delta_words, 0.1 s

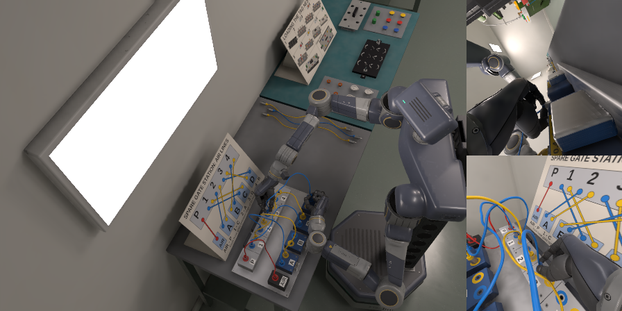R -27 1552 763, 10 81 -58, -99 3 -14, 0, tips 16 35 125, 17 56 126, 7 45 63, -10 43 56, -22 42 51. L 152 1555 826, -47 19 86, -87 7 -49, 0, tips 15 -36 106, 19 -55 108, 6 -45 63, -10 -43 56, -22 -42 50. Base. Camera 1633, -9 83 55, 99 11 0

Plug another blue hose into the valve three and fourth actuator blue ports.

R down 8 tipaway 1t500517495i502485494m500500500r501500499l500500500 L left 2 down 6 near 1 tipaway 0t504487493i503513492r499500500l500500500 B500500500
